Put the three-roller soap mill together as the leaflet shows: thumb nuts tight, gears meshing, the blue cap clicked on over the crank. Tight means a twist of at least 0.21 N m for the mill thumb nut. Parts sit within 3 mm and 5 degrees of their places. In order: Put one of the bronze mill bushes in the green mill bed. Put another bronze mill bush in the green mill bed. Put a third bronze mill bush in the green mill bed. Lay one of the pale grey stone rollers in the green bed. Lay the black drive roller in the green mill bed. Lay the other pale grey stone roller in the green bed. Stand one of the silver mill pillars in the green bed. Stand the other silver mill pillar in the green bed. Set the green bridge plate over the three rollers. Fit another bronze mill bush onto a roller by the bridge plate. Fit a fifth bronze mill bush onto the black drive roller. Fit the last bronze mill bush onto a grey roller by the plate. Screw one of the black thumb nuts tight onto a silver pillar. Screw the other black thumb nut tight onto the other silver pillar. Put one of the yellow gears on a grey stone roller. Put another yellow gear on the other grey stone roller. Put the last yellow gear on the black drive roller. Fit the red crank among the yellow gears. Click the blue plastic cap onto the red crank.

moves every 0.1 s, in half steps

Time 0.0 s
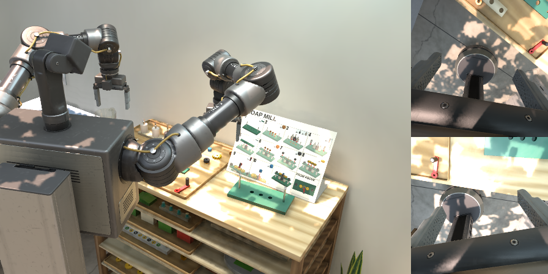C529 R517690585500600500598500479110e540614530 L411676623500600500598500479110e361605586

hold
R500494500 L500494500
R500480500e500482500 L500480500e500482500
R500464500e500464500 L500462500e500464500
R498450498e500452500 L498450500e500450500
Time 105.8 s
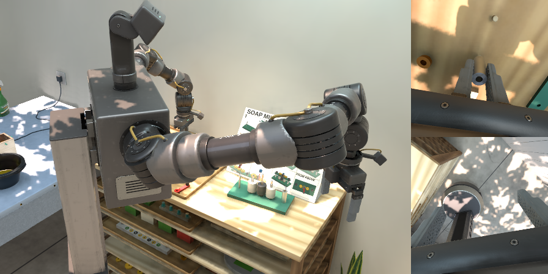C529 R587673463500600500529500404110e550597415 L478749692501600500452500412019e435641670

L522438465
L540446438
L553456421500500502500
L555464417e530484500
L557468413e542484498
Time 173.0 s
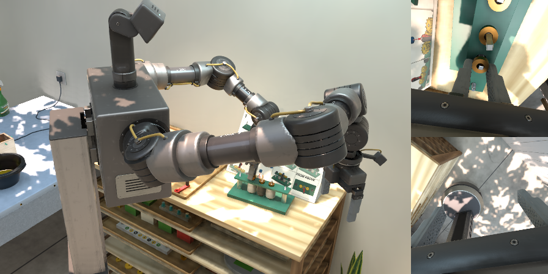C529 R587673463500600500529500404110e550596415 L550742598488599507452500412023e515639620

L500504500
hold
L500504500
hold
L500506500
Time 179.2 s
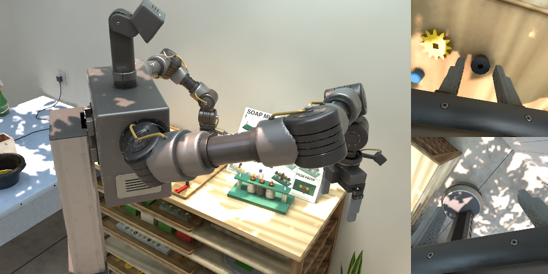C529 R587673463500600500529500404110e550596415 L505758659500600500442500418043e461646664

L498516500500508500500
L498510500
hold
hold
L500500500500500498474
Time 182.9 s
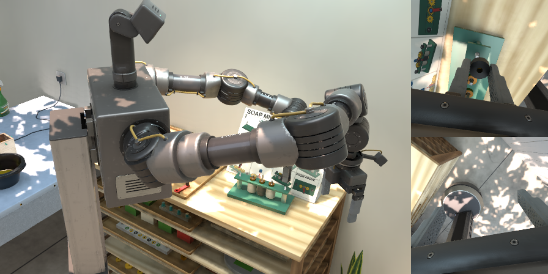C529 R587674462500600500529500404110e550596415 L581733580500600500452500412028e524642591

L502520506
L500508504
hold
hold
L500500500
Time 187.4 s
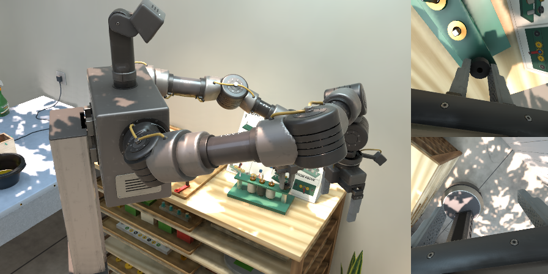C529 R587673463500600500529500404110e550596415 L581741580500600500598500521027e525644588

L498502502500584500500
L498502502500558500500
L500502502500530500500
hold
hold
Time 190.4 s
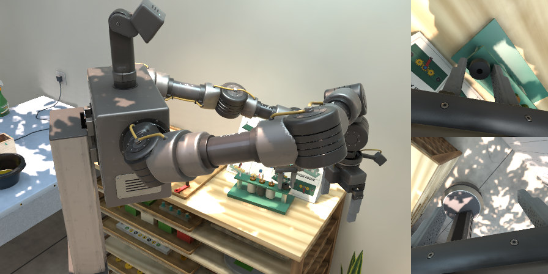C529 R587673463500600500529500404110e550596415 L581741581500600500402500478038e524651584

L498500500500390500500e502498502
L498500500500390500500e500500502
L498500500500390500500e500500500
L498500500498390500500e500502502
L500500500500392500500e498500498
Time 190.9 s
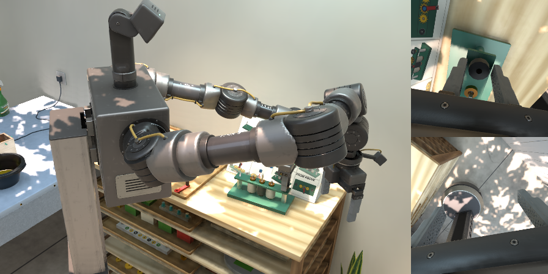C529 R587673463500600500529500404110e550596415 L581741580500600500464500407038e524651584

L500500502500394500500e500500498
L502500500500416500500e500498498
L500500502500442500500
L498500500500470500500
hold
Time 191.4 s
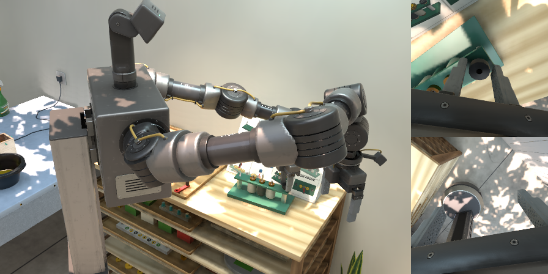C529 R587673463500600500529500404110e550596415 L581741581500600500527500404038e524651583

hold
L500500500500502500480
hold
hold
hold
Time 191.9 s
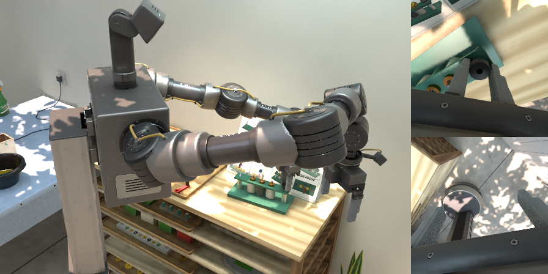C529 R587673463500600500529500404110e550596415 L581741581500600500527500404029e524651583

hold
hold
L500500500500508500500
L500500500500546500500
L500498500500588500500
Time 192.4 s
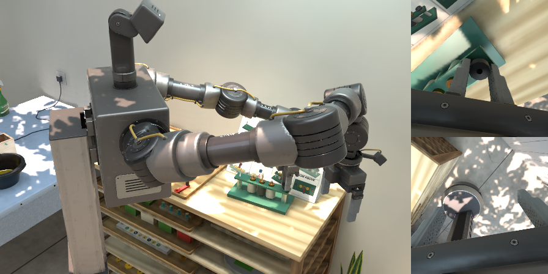C529 R587673463500600500529500404110e550596415 L581741581500600500507500400028e524651584

L500498500500610500500
L500500500500614500500e503472518
L500500500500616500500
L500500500500616500500e502486506
L500500500500616500500
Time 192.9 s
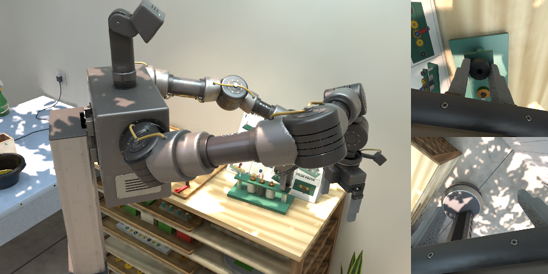C529 R587673463500600500529500404110e550596415 L581741581500600500418500442028e524645588

L498500500500616500500e502498502
L498500500500616500500
L500500500500616500500e502506496
L500500500500616500500e500510496
L500500500500616500500
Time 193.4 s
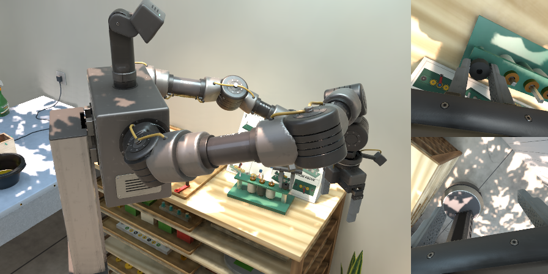C529 R587673463500600500529500404110e550596415 L581742581500600500408500540028e524646588

L500500500500616500500e500498498
L498500500500618500500e500500500
L500500500500616500500e500502498
L500500500500616500500e500502498
L500500500500618500500e500500496
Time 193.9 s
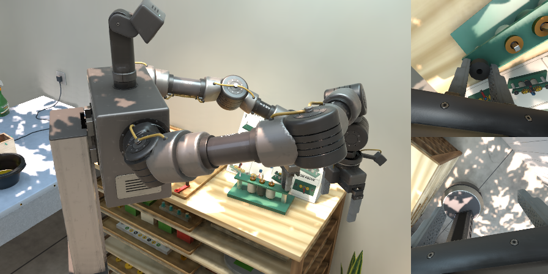C529 R587673463500600500529500404110e550596415 L581742581500600500488500599028e525645587

L500500500500616500500e500500496
L500500500500616500500e498500500
L500500500500616500500e498502500
L500500500500616500500e498502502
L500500500500616500500e498500502
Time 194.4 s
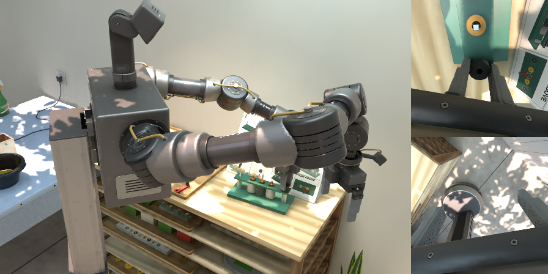C529 R587673463500600500529500404110e550597415 L581742581500600500578500562028e525645587

L500500500500616500500e498498500
L500500500500618500500e498496500
L500500500500616500500
L500500500500612500500
L500500500500590500500
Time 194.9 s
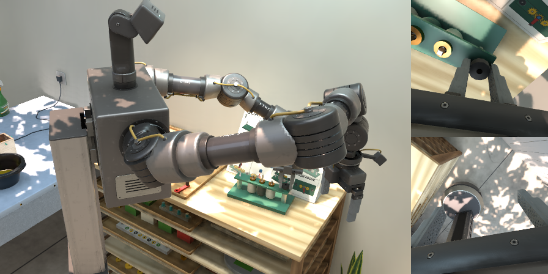C529 R587673463500600500529500404110e550597415 L581742581500600500594500467028e525643587

L500500500500560500500
L500500502500530500500
hold
hold
L500500500500500500515
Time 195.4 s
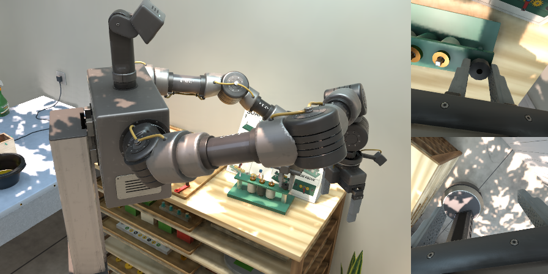C529 R587673463500600500529500404110e550597415 L581742581500600500586500449028e525641588

L500498500500500500509
hold
hold
hold
hold
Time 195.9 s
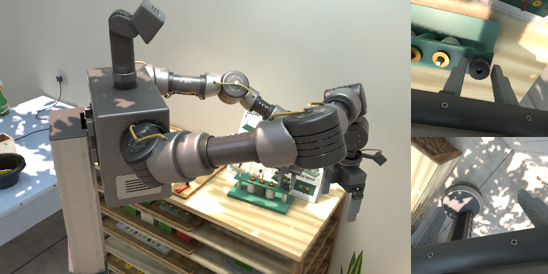C529 R587673463500600500529500404110e550597415 L581741581500600500586500449037e525641587

L500500500500492500500
L500500500500456500500
L500500500500416500500
L500500500500394498500
L500500500500392500500
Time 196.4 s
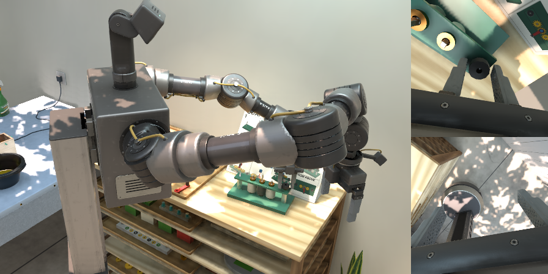C529 R587673463500600500529500404110e550597415 L581742580500600500600500505037e525644588

L500500502500392500500e495528490
L498500500500390500500
L498500500500390500500
L500500500500392500500
L500500500500392500500
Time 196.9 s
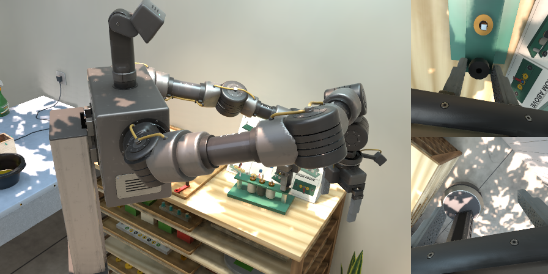C529 R587673463500600500529500404110e550596415 L581742581500600500552500586037e524650584

L498500500500392500500e498510492
L498500500500390500500e500502500
L500500502500390500500e500498502
L500502500500390500500e500500498
L500500500500390500500e500502498
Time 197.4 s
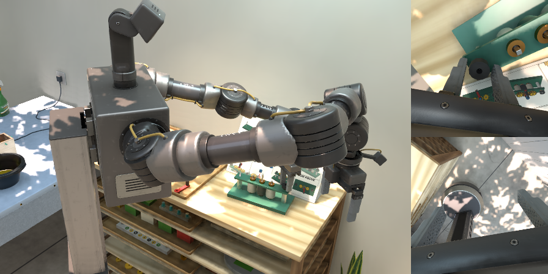C529 R587673463500600500529500404110e550596415 L581742581500600500458500591037e524651583

L500500500500392500500e500500500
L500500500500390500500e500500500
L500498500500390500500e500500500
L498500500500390500500e500502502
L498498500500390500500e500500504
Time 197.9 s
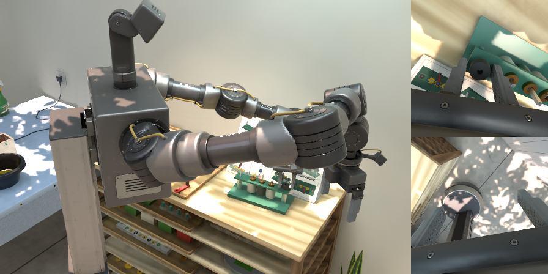C529 R587673463500600500529500404110e550596415 L581742581500600500401500516037e524651583

L498500502500390500500e500500502
L500500500500390500500e500500496
L500500500500390500500e500500496
L500498498500390500500e500500496
L500500500500390500500e500500498
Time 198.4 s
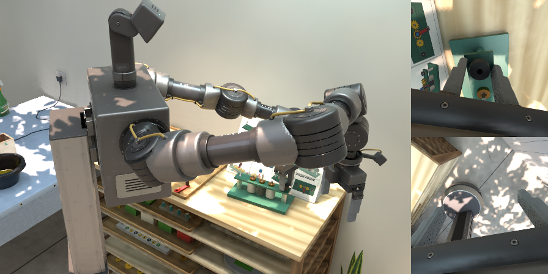C529 R587673463500600500529500404110e550596415 L581742581500600500431500427037e524651583

L498500500500390500500e500500500
L498500502500394500500e500500502
L498500502498416500500e500500504
L500500500498442500500e502498504
L500498500500470500500
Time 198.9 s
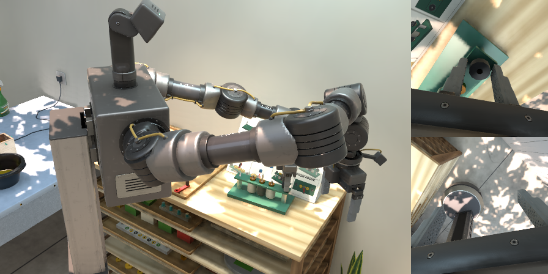C529 R587673463500600500529500404110e550596415 L581742581500600500497500400037e524651583

hold
hold
L500500500500500500480
hold
hold
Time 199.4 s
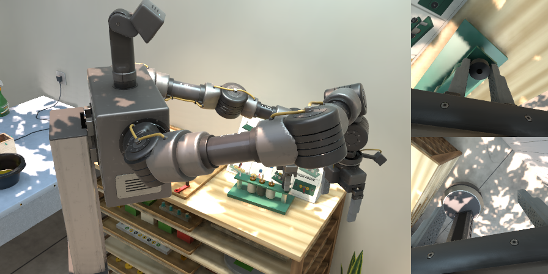C529 R587673463500600500529500404110e550596415 L581742581500600500500500400029e524651583

hold
L500500500500508500500
L500500500500544500500
L500500500500584500500
L500500500500608500500
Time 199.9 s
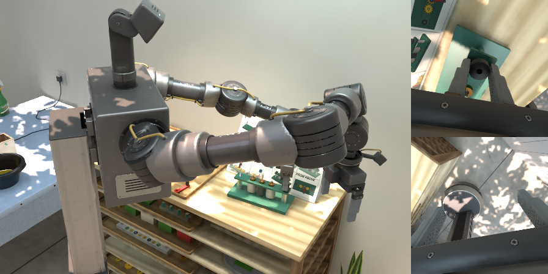C529 R587673463500600500529500404110e550596415 L581742581500600500461500408029e524650585

L500500500500612500500e503474518
L500500502500610500500
L500500502500610500500
L500500502500612500500e500498502
L500500502500612500500e500506498
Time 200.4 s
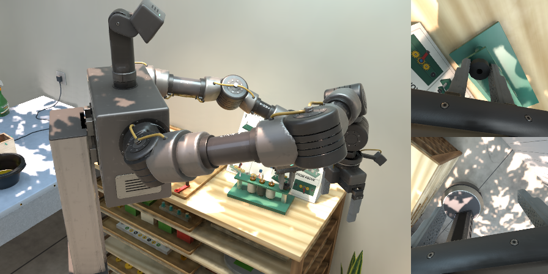C529 R587673463500600500529500404110e550596415 L581742581500600500402500482029e524645588

L500500502500610500500e500504498
L500500502500612500500e502500498
L500500502500612500500e500502498
L500500500500610500500e500500498
L500500500500610500500e500500498
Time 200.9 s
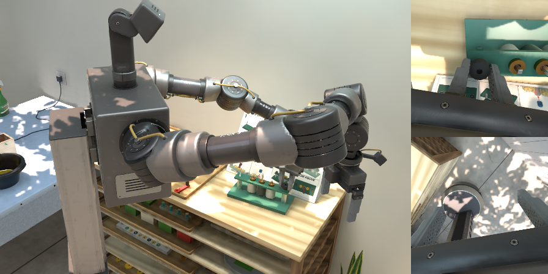C529 R587673463500600500529500404110e550596415 L581742581500600500431500573029e524646587

L500500500500610500500e500500498
L500500500500612500500e500500498
L500500500500614500500e500500498
L500500500500612500500e500498498
L500500500500610500500e498498500
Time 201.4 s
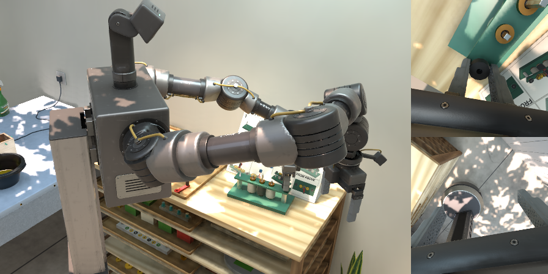C529 R587673463500600500529500404110e550596415 L581742581500600500523500597029e524645587

L498500500500612500500e498500502
L500500500500612500500e498500500
L500500500500612500500e498502500
L500500500500612500500e498502500
L500500500500612500500e498502500
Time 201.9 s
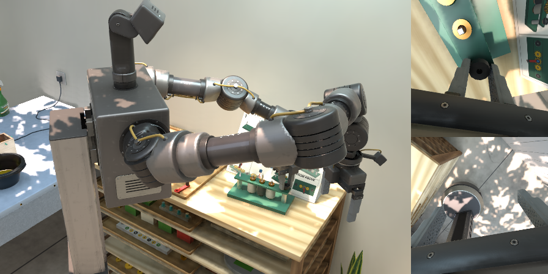C529 R587673463500600500529500404110e550597415 L581742581500600500594500534029e525645587

L500500500500612500500
L500500500500612500500
L500500500500608500500
L500500500500586500500
L500500500500558500500
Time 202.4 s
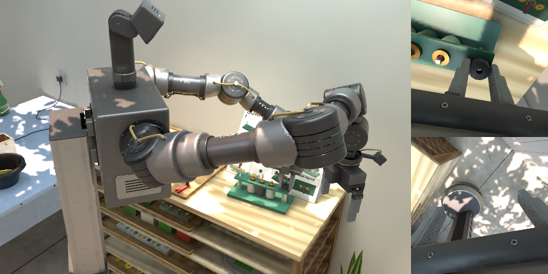C529 R587673463500600500529500404110e550597415 L581742581500600500586500450029e525641587

L500500500500530500500
hold
hold
L500500500500500500514
L500500500500500500509
